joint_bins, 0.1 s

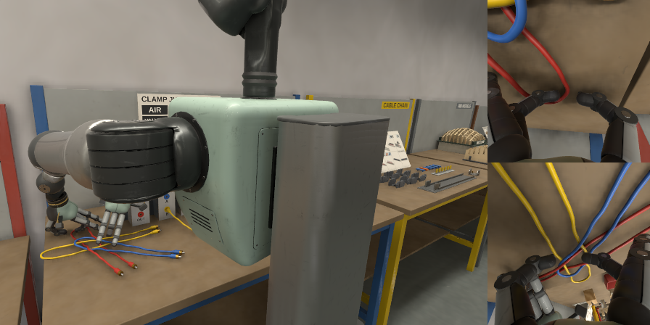R joints 95 -5 -125 58 -41 27 12, 628 104 33, 2 33 -95, -90 42 13, 36, tips 0 -28 129, 23 100 132, 0 26 131, -23 99 132. L joints 85 9 -128 30 -42 31 17, 782 186 2, 25 -21 -95, 42 90 -9, 23, tips 0 20 128, 23 -103 129, 0 -20 131, -23 -102 129. Torso joints 761. Base. Camera -314 400 527, 69 -68 -25, -70 -72 4

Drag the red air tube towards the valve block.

127 127 128 127 128 128 128 74 128 128 128 128 128 128 128 128 128 128 128 128 128 128 128 128 128 128 128 40 128 125 127 128 128 128 128 132 128 128 128 128 128 128 128 128
